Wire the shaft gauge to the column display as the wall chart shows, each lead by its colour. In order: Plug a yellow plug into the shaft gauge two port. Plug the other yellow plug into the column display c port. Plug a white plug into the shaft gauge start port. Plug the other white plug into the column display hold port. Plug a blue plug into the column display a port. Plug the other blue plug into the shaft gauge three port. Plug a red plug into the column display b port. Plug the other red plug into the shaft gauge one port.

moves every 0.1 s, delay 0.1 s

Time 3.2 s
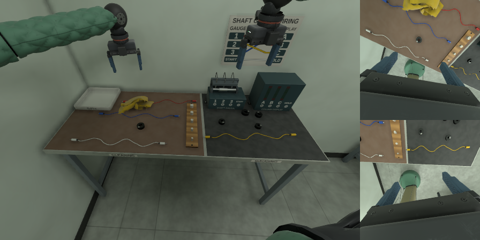C545 R569564382499600501598501522110e652470295 L438590423501600501597499522110e360537322

R499498498 L499499498
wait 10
B501499499
B504495496
R500499499 B509490492
B513486489
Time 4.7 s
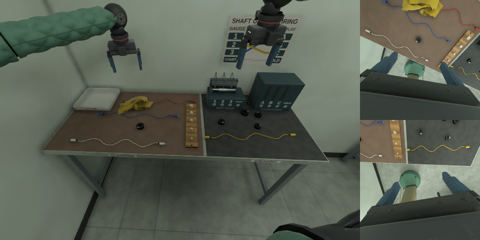C545 R569564382499600501598501522110e653470296 L438590423501600501597499522110e361537323

B516482485
B520477481
B523474479
B525471477
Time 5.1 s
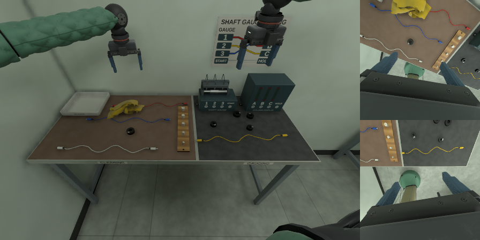C545 R569564383499600501598501522110e653470296 L438590423501600501597499522110e362537323

B527469474
B528467473
L499498498 B529467473
B529467473
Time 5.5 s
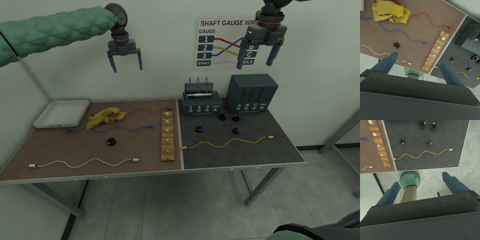C545 R569564382499600501598501522110e653470295 L438590423501600501597499522110e361536322

B528468474
B526469475
B524472477
B521476480
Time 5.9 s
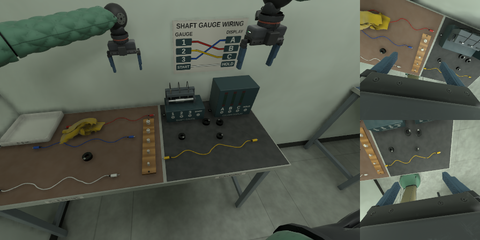C545 R569564382499600501598501522110e652470295 L438590422501600501597499522110e360536321

B518479483
B515483486
B511488490
B507493494
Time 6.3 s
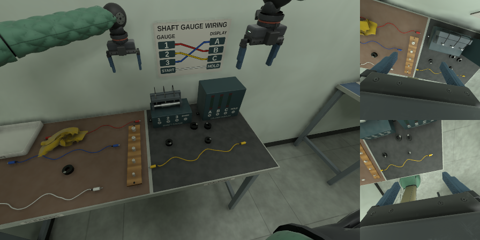C545 R568564381499600501598501522110e652470294 L437590422501600501597499522110e360536322

hold
hold
hold
hold
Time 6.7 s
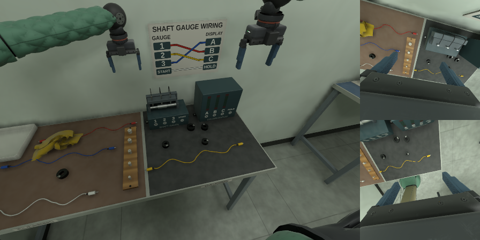C545 R568564381499600501598501522110e651470294 L437590422501600501597499522110e359536320

hold
hold
hold
hold
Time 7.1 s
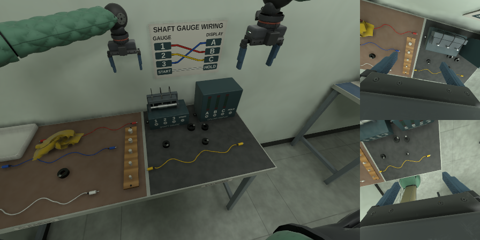C545 R569564382499600501598501522110e652470296 L438590423501600501597499522110e361537322

hold
hold
R499498498
R501499499
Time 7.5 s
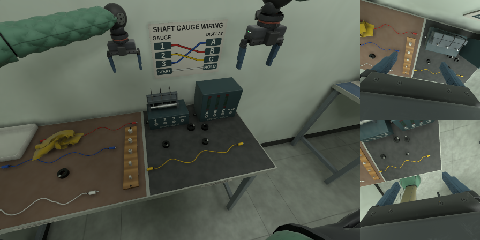C545 R568564382499600501598501522110e652470295 L437590422501600501597499522110e360536321

R503499499500501500500
R505499498500502500500
R508499498500503500500
R510498498501504500500
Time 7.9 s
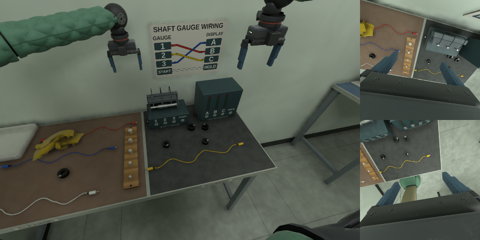C545 R570564382499600501598501521110e653471295 L438590423501600501597499522110e360537322

R512498497501505500500
R515499497500506500500
R518500497500506500500
R520501497501507500500
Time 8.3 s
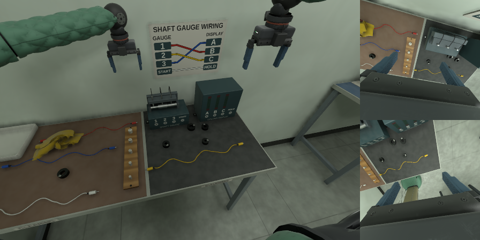C545 R575564382499600502599501515110e657473291 L438590423501600501597499522110e360536322

R522502496501508500500
R523503496500509500500
R524503495500510500500
R525504494500510500500e511513496
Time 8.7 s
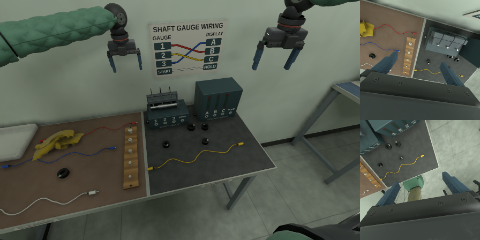C545 R585566381498600502600502501110e662477286 L437590423501600501597499522110e360537322

R526506493500511500500 L499499498
R526508493500511500500e512516496
R527510492499512500500
R527513491499512501500e513521495
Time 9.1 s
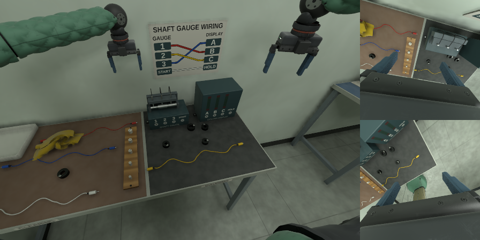C545 R596570379498600503599502485110e669484279 L437590423501600501597499522110e360537322

R525514491499512501500e514524495
R524516490499512501500e514526496
R522518490498512501500e513526497
R519520490498512501500e513529499
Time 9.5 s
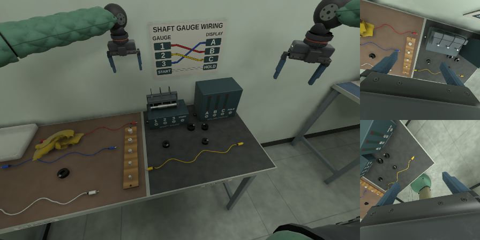C545 R607576376496600501594504467110e677494272 L437590423501600501597499522110e360537322

R516521490498512501500e513531501
R514523490498512501500e513535502
R511525491497511501500e512538504
R508527491497511501500e512542506
